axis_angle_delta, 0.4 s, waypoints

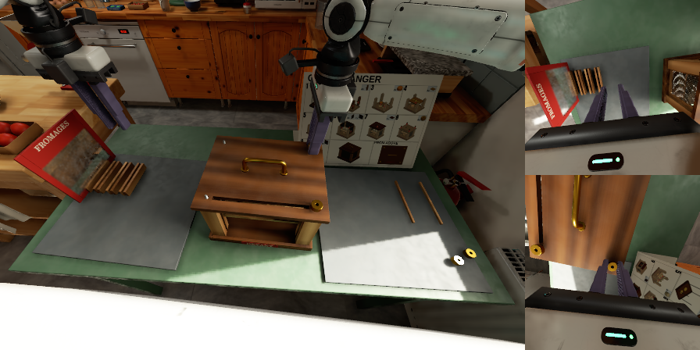R 506 -82 210, 0 0 -100, 100 8 0, 21. L 506 411 239, 1 0 -100, -1 -100 0, 27. Base. Head 6 53. Camera 144 8 550, 60 6 -80, 10 -99 0

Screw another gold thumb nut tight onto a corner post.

right position: 0.0 -0.1 0.0; rotation: 0.00 0.00 -1.00 7.5; gripper: 1.5
left position: 0.0 0.0 0.0
head: -0.1 0.0
